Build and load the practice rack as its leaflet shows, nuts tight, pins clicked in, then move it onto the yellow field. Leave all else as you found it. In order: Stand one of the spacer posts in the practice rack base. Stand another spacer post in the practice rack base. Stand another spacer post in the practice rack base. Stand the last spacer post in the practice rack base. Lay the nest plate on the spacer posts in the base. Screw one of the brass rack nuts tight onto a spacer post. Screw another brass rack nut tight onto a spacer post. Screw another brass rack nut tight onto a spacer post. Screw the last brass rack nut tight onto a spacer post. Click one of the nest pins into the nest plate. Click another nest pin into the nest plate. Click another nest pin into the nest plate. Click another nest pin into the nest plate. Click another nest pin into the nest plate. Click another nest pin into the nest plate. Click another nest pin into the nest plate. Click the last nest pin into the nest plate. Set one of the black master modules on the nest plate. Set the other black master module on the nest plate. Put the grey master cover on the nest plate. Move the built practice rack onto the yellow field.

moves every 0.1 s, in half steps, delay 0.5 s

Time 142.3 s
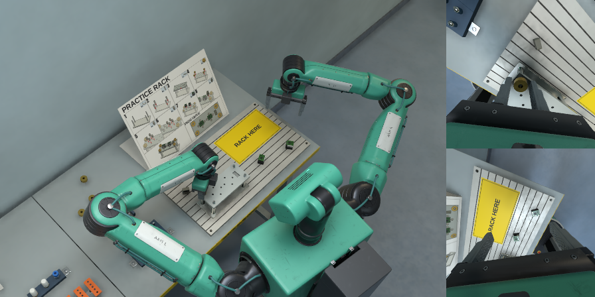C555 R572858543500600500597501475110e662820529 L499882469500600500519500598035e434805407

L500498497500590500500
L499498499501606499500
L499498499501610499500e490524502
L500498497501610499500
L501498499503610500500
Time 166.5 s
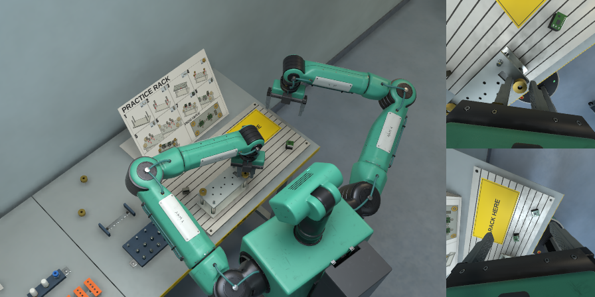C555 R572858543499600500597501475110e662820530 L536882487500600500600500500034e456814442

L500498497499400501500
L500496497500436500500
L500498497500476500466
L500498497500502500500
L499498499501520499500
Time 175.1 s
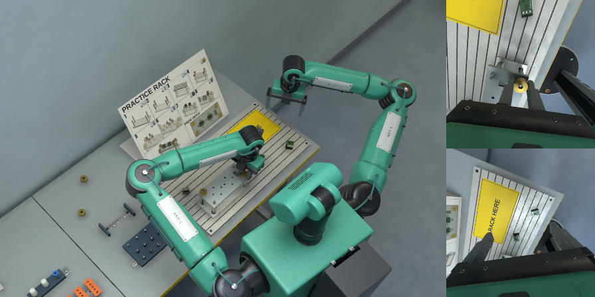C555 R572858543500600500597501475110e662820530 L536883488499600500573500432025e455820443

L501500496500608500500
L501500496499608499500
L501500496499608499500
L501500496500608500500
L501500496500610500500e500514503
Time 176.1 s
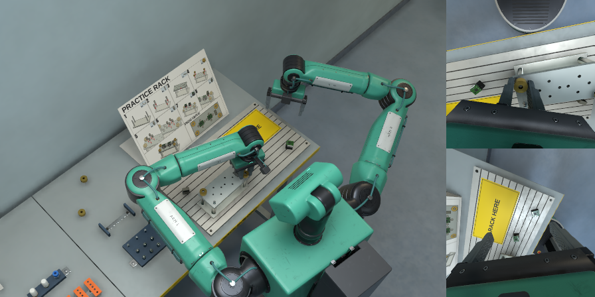C555 R572858543500600500597501475110e662820530 L536883488500600500406500467025e454831445

L500500494499522499500
hold
hold
L500498497500500500500
hold
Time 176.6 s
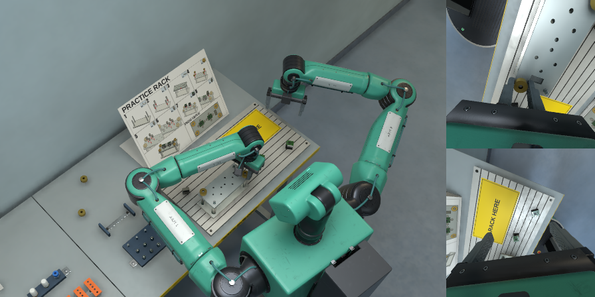C555 R572858543500600500597501475110e662820530 L536883488500600500422500563025e454835445

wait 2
L498498496500490500514
L500500494500476500510
L501500496500444500500
L500498497500410500500
L499498499500394500500
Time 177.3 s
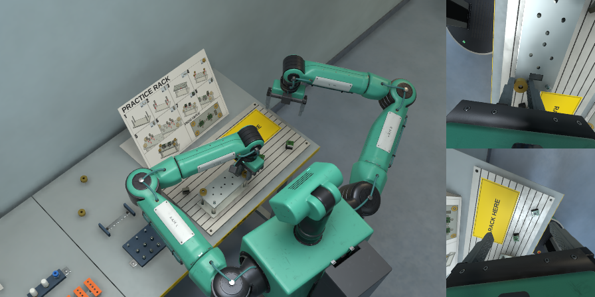C555 R572858543500600500597501475110e662820530 L536883488500600500429500571025e454836445

L499498499500392500500
L500498497500392500500
L500498497500392500500
L500498497500392500500e500482497
L500498497500392500500
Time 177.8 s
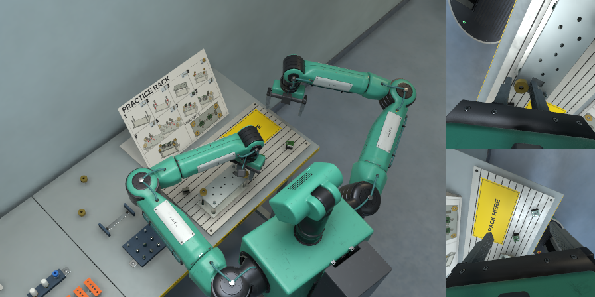C555 R572858543500600500597501475110e662820530 L536883487500600500407500536035e454835445

L500498497500392500500
L500498497500392500500
L498498496500392500500
L500498497500392500500
L500498497500392500500e503478497
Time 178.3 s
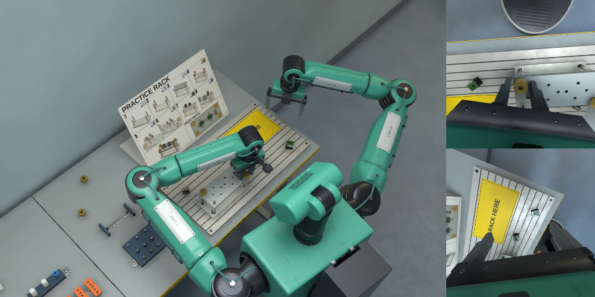C555 R572858543500600500597500475110e662820530 L536883488500600500421500439035e454831445

L500498497500390500500
L500498497500392500500
L500498497500392500500
L499498499500392500500
L500498497500392500500
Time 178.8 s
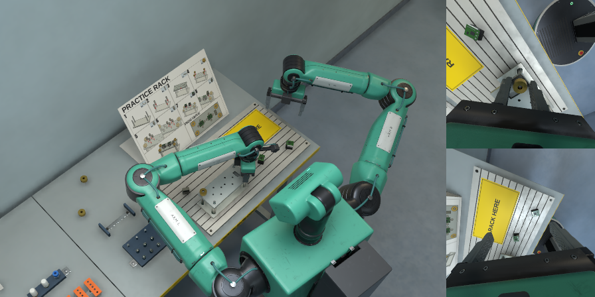C555 R572858543500600500597501475110e662820530 L536883487500600500510500401035e454827444

L500498497499392501500
L500498497499392501500e508470497
L500498497501392501500
L500498497501392501500
L500498497500392500500
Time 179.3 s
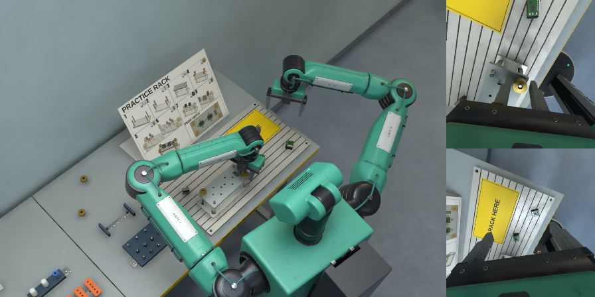C555 R572858543500600500597501475110e662820530 L536883488500600500591500457035e454821443

L500498497500392500500
L500498497500392500500
L500498497500398500500
L500498497500436500500
L500498497500476500466
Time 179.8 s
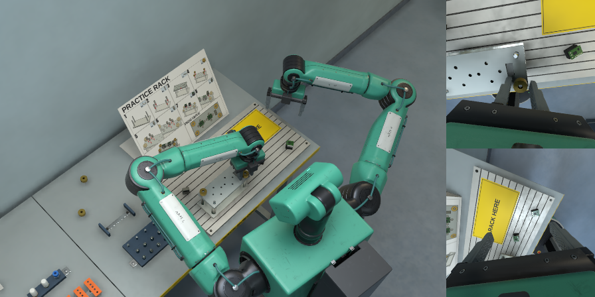C555 R572858543500600500597501475110e662820530 L536883487500600500583500555035e456813442

L497498497500502500500
L497498497500520500500
L497498497500556500500
L497498497500592500500
L499498499500606500500
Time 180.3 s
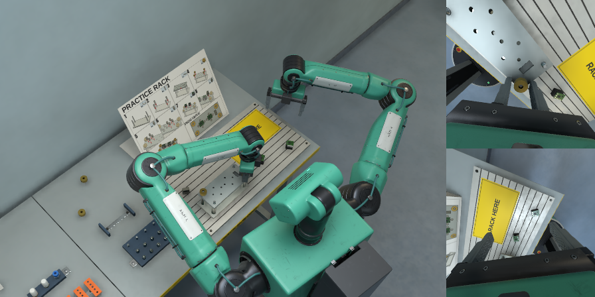C555 R572858543500600500597501475110e662820530 L536883487500600500509500600035e459806440

L499500499500608500500e493528507
L499500499500610500500
L499500499501610499500
L500500500501610499500
L500500500501608499500
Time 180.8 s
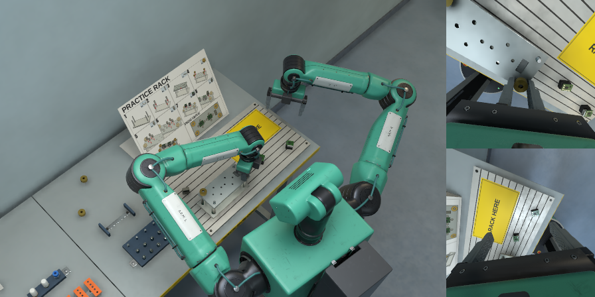C555 R572858543499600500597501475110e662820530 L536883487500600500546500589025e457810441

L500500500501610499500
L501500499501610499500
L501500499501608499500
L503500500501608499500e497520503
L503500500500610497500
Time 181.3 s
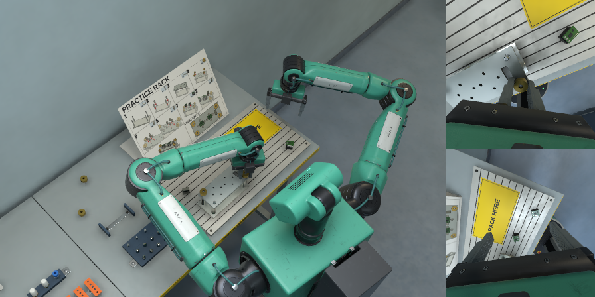C555 R572858543500600500597501475110e662820530 L536883487500600500600500507025e455817442

L504500498500608497500
L503500497500610497500
L503500497501610499500
L504500496501608499500
L504500496499610499500
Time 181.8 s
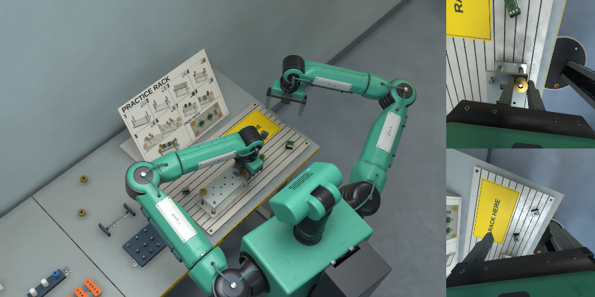C555 R572858543500600500597500475110e662820530 L536883487499600500558501418025e454823443

L504500496499610499500e500512503
L503500494500608497500
L503500494501600499500
L501500496500588500500
L501500496500576500500
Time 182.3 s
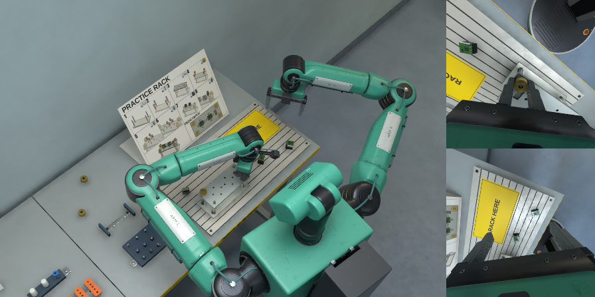C555 R572858543500600500597501475110e662820529 L536883488500600500461500408025e453829444

L500500494499568499500
L500500494499558499500
L500500494500546500500
L500500494500528500500
hold
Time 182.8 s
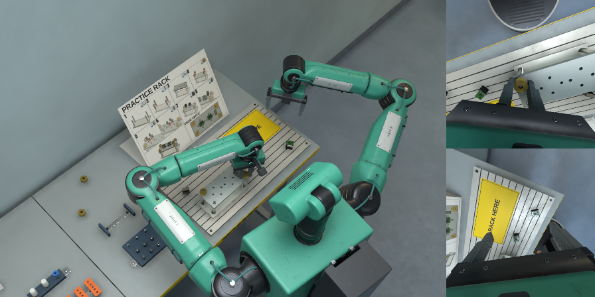C555 R572858543499600500597501475110e662820529 L536883488500600500402500478025e454832445

hold
L500500494500522500500
L500500494500542500500
L498500496500532500500
hold
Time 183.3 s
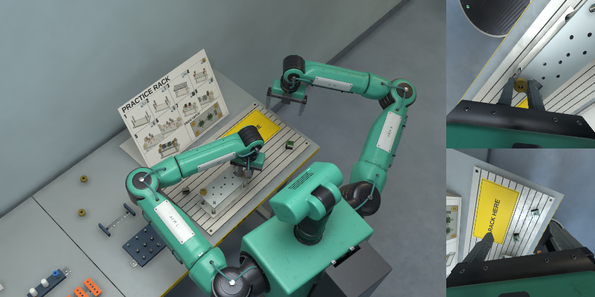C555 R572858543500600500597501475110e662820530 L536883488500600500403500526025e454834445

hold
hold
L498500496500522500500
L498500496500542500500
L497500494500532500500
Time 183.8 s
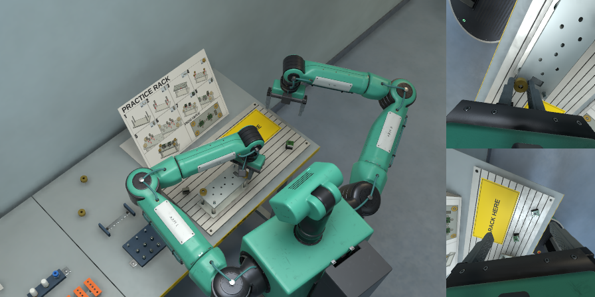C555 R572858543499600500597501475110e662820530 L536883488500600500411500545025e454835445

hold
hold
hold
L497500494500522500500
L497500494500542500500
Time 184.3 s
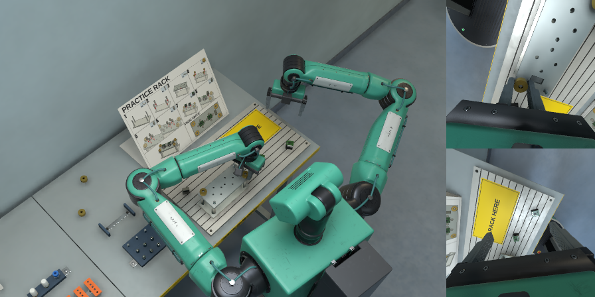C555 R572858543499600500597501475110e662820530 L536883488500600500419500559025e454836445

L497500494500530500500
hold
L497500494499502501500
hold
hold
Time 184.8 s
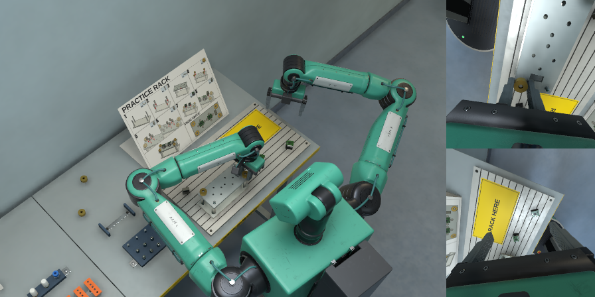C555 R572858543499600500597501475110e662820530 L537883488500600500427500568025e454836445

L500498497500500500500
hold
hold
hold
L498498496500492500514
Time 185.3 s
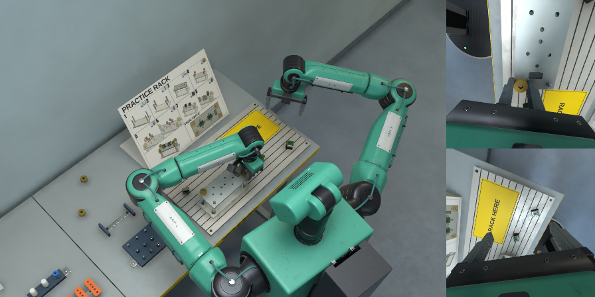C555 R572858543499600500597501475110e662820530 L537883488500600500438500578025e454837445

L497500494500480500509
L497500494500456500500
L500498497500436500500
L501498499500428500500
L501498499500426500500
L500498497500426500500
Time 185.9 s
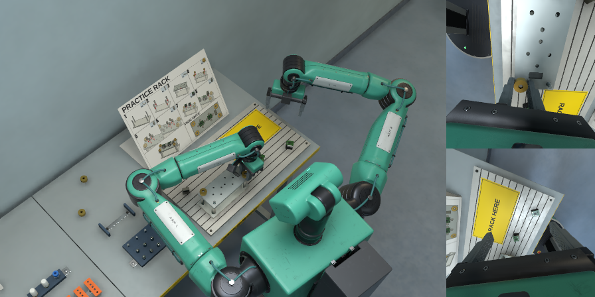C555 R572858543500600500597501475110e662820530 L537883488500600500436500577026e454837445

L498498496500430500500
L498500496500454500500
L499498499500484500466
L499498499500504500500
L500498497500516500500
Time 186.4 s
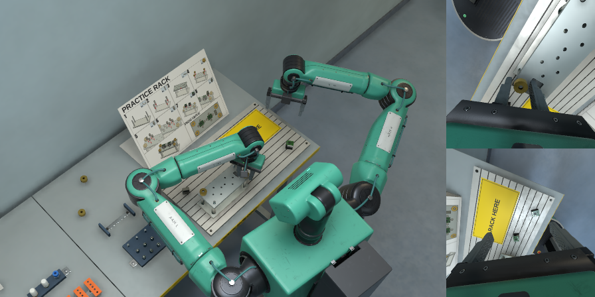C555 R572858543499600500597501475110e662820530 L536883488500600500405500531034e454835445

L500498497500530500500
L500498497500538500500
L500498497500526500500
hold
hold
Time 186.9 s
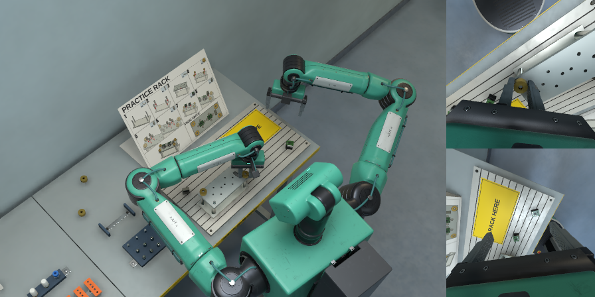C555 R572858543500600500597501475110e662820530 L536883488500600500400500498025e454835445

L500498497500524500500
L500498497500544500500
L500498497500532500500
hold
hold
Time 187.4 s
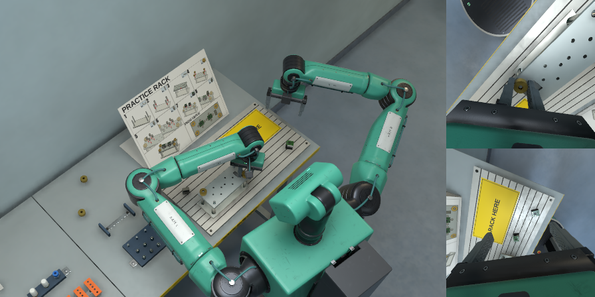C555 R572858543500600500597501475110e662820530 L536883488500600500402500520025e454835445

L500498497500524500500
L500498497500542500500
L500498497500530500500
L500498497500512500500
hold
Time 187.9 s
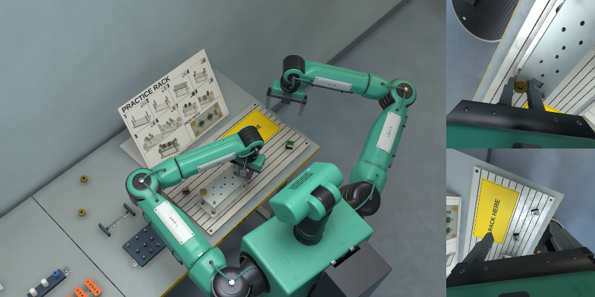C555 R572858543500600500597501475110e662820530 L536883488500600500408500540025e454836445

hold
L500498497500522500500
L500498497500542500500
L500498497500532500500
hold
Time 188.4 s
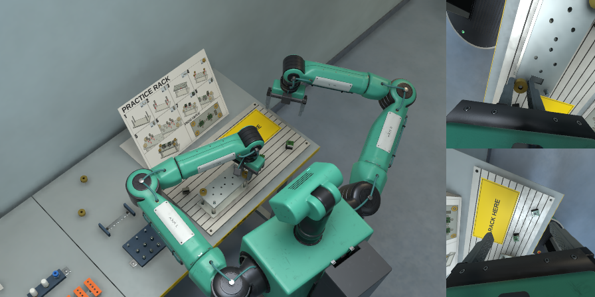C555 R572858543500600500597501475110e662820530 L536883488500600500419500558025e454837445

hold
L500498497500492500515
L500498497500480500510e499494499
L500498497500458500500
L500498497500438500500
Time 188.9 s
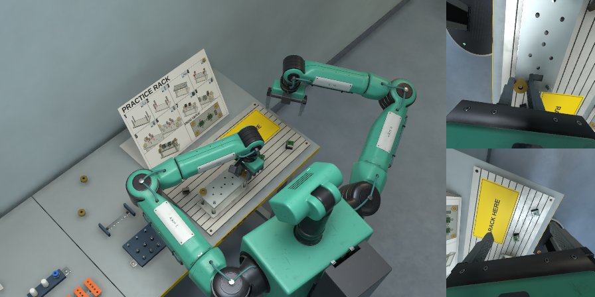C555 R572858543500600500597501475110e662820530 L536883488499600500432500574025e454838446

L500498497500428500500
L500498497500426500500
L500500497500426500500
L500500497500430500500
L498498496500456500500
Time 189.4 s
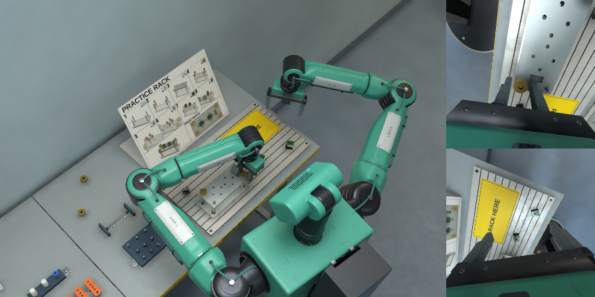C555 R572858543500600500597501475110e662820530 L536883488500600500421500562035e454836445

L497498497500484500466
L499498499500502500500
L500498497501516499500
L500498497503530500500
L500498497500538500500
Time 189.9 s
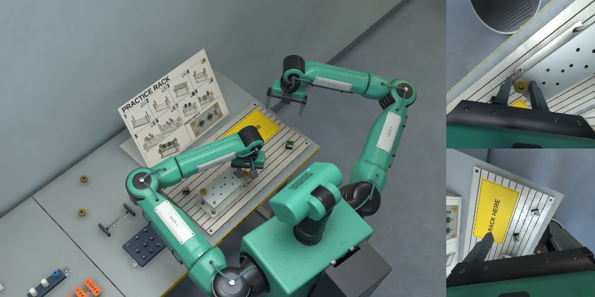C555 R572858543500600500597501475110e662820530 L536883488500600499400500498035e454835445

L500498497500526500500
hold
hold
L500498497500524500500
L500498497500544500500
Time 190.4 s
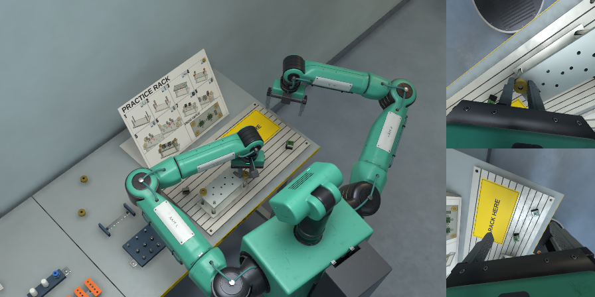C555 R572858543500600500597501475110e662820530 L536883488500600500400500503025e453835445

L500498497500532500500
hold
hold
L500498497500522500500
L500498497500542500500
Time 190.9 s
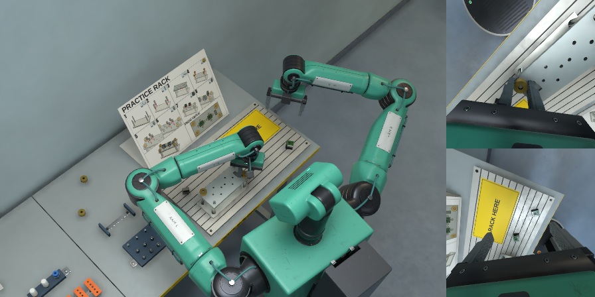C555 R572858543500600500597501475110e662820530 L536883487500600500402500521025e454836445

L500498497500532500500
hold
hold
L500498497500528500500
L500498497501550499500e499500499
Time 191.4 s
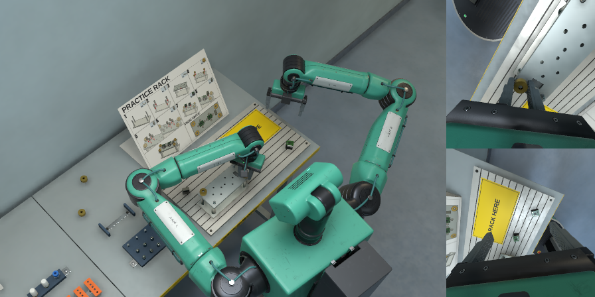C555 R572858543500600500597501475110e662820530 L536883487500600500409500541025e454836445

L500498497501536499500
L500498497500512500500
hold
hold
L500498497500492500515
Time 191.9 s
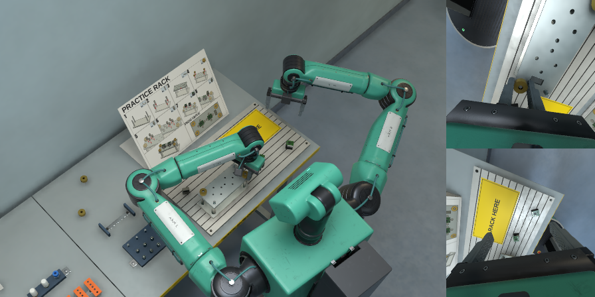C555 R572858543500600500597501475110e662820530 L536883488500600500420500560025e454837445

L500498497500480500509
L500498497500450500500
L500498497500418500500
L500498497500404500500
L500498497500404500500
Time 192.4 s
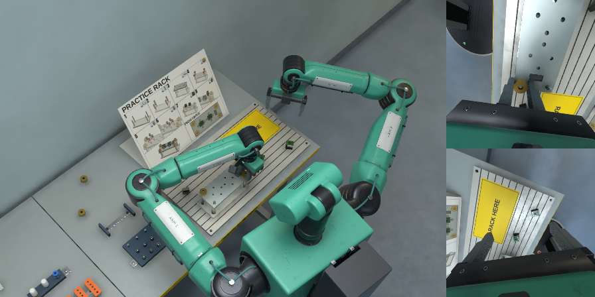C555 R572858543500600500597501475110e662820530 L536883488500600500431500572025e454837445

L500498497500404500500
L500498497500404500500
L500498497500404500500
L499498499500404500500
L500498497500404500500e500484497
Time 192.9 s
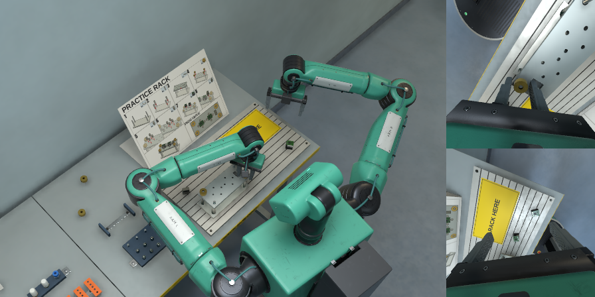C555 R572858543500600500597501475110e662820530 L536883487500600500403500525034e454835445

L500498497500404500500
L498498496500404500500
L500498497500410500500
L500500497500442500500
L500498497500480500466
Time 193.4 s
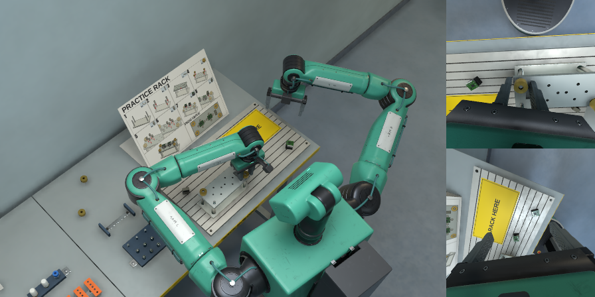C555 R572858543500600500597501475110e662820530 L536883488500600500421500439034e453833445

L500498497500504500500
L499498499500518500500
L499498499500538500500
L499498499500550500500
L499498499500536500500
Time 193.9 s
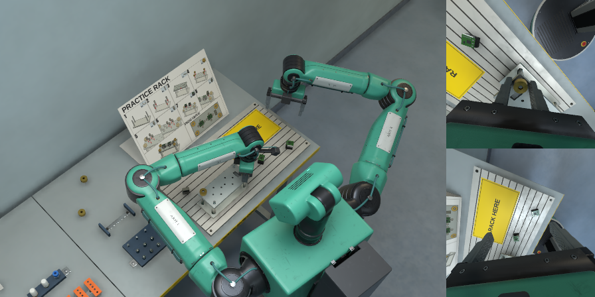C555 R572858543500600500597501475110e662820530 L536883488500600500488500401034e454829444

hold
hold
L499498499501528499500
L499498499501552499500
L499498499501538501500
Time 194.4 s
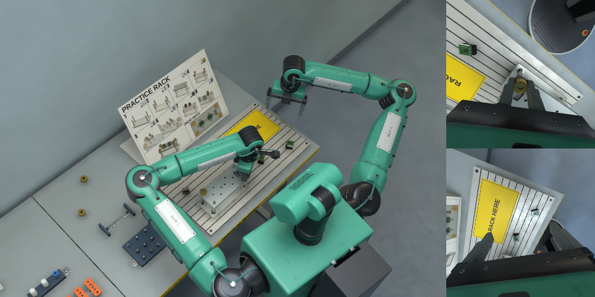C555 R572858543499600500597501475110e662820530 L536883487500600500466500406025e454830444

hold
hold
L500498497500528500500
L500498497500550500500
L500498497500538500500
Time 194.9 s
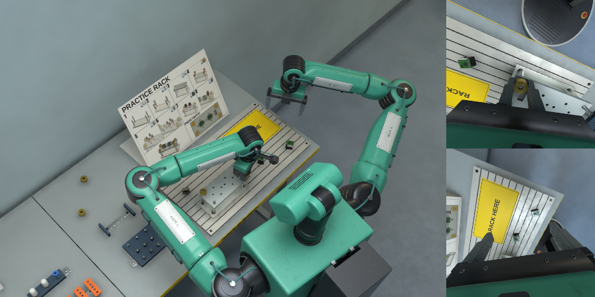C555 R572858543500600500597501475110e662820530 L536883487501600500444500417025e453832444

hold
L500498497
hold
L500498497501506499500
L500498497501524499500
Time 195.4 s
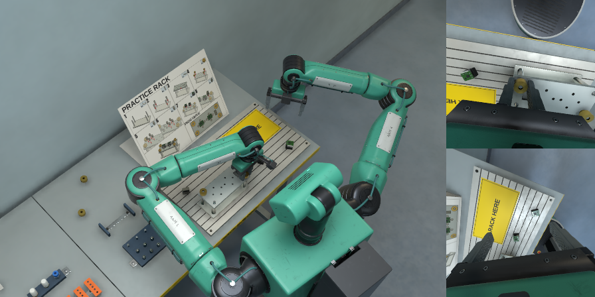C555 R572858543500600500597501475110e662820530 L536883487500600500426500433025e454832445

L500498497500542500500e501500501
L500498497500532500500
hold
L500498497500504500500
hold
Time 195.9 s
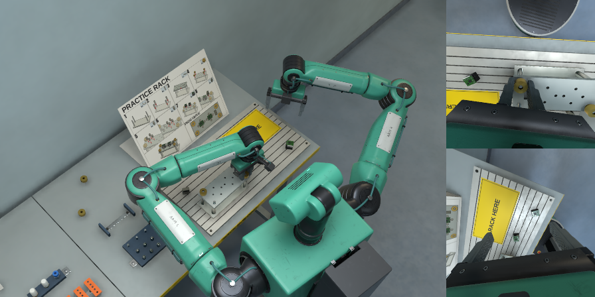C555 R572858543500600500597501475110e662820530 L536883488500600500421500438025e453833445

hold
L500498497500502500514
L500498497500502500511
hold
hold
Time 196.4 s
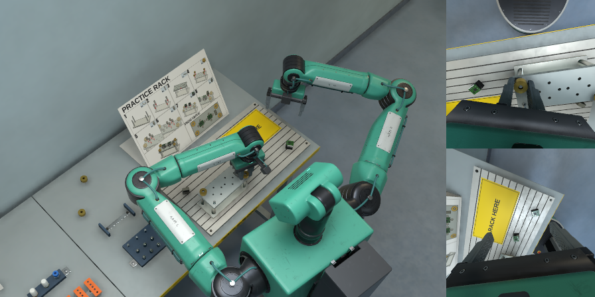C555 R572858543500600500597501475110e662820530 L536883488500600500411500455025e453833445

L500496497
L498478496
L491458495500496500506
L458458489501488499500
L421472482500480500500
L401486478500474500500
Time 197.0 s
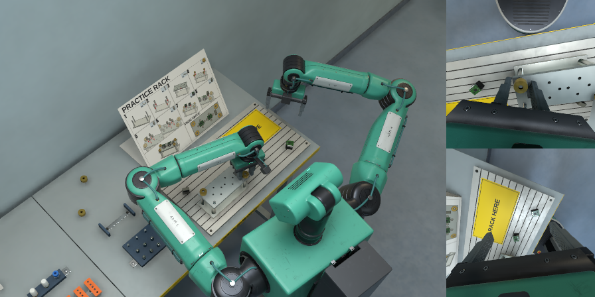C555 R572858543500600500597501475110e662820530 L536883488500600500410500456036e454833445

L396494478500470500500
L396498478500472500500
L397500476499472501500
L397500476499472501500e451504423
L396500478500470500500e455500418
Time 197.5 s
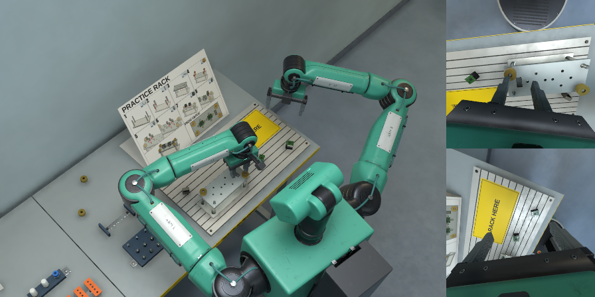C555 R572858543499600500597501475110e662820530 L528876486500600500414500449042e447829438

L396498478501470501500
L397498476501472501500
L396498478499472501500
L396500478499472501500
L397500476500472500500
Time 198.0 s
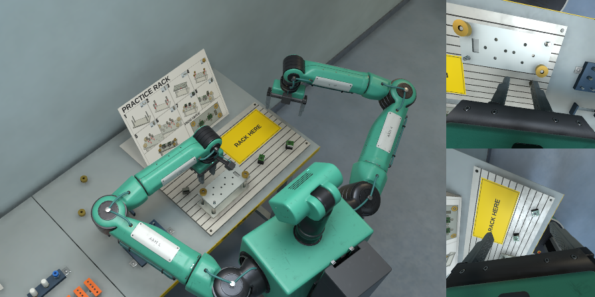C555 R572858543499600500597501475110e662820529 L499875480500600500431500427042e431831417

L397498476500470500500
L397498476499472501500
L397498479500472503500e490500445
L397498479501472501500
L398498478500472500500
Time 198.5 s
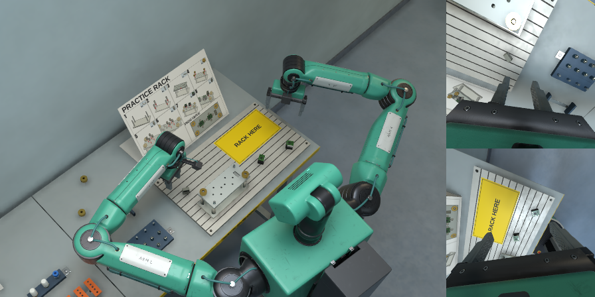C555 R572858543499600500597501475110e662820529 L471875475500600500454500411042e422833396

L398500478500472500500
L398498478500470503500
L397498476500470503500
L398498478500472500500
L396498478500472500500e500496494
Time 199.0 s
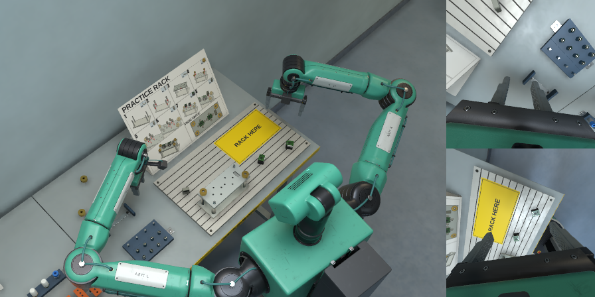C555 R572858543500600500597501475110e662820529 L442875469500600500479500402042e419834379

L400504479500472503500e500496497
L414528481500476503500
L433554485500482500500
L461568492501490501500
L489570498500496503500
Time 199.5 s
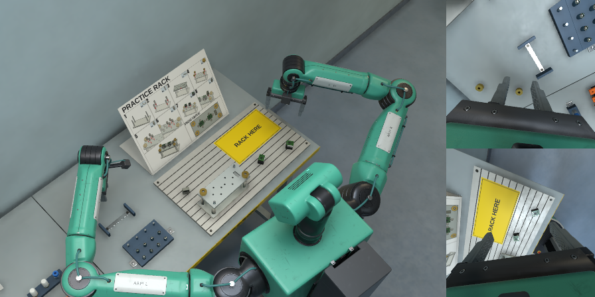C555 R572858543500600500597500475110e662820529 L413875463501600500507500400042e418836371

L501562499
L504548498
L503526497
hold
hold
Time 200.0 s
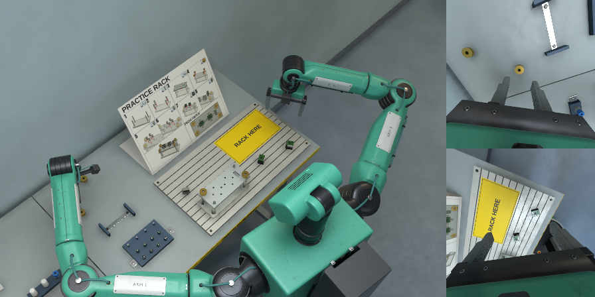C555 R572858543500600500597500475110e662820529 L392885460501600500526500403042e418839370

hold
hold
hold
L503498500
hold
